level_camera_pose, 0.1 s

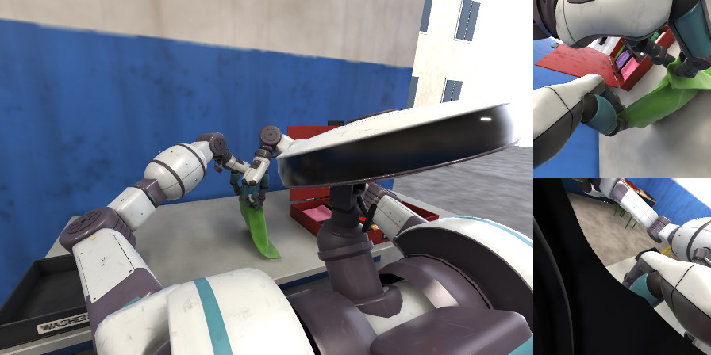R -29 347 843, 2 100 0, -58 1 -81, 2, tips 22 37 153, 30 60 154, 5 59 153. L -96 347 990, -9 93 35, -91 6 -40, 0, tips 22 -47 154, 30 -64 155, 6 -60 155. Base. Camera 1361, 1 28 96, 100 -2 0
R493587461502600500442501419002t500500500i500500500m500500500 L476587498491593535409506460000t500500500i500500500m500500500 B500500500

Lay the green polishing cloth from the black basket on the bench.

R487589460503600500442502419000t501515496i499491496m500497498 L471590497493593535409508460000t501483494i499515495m500505498
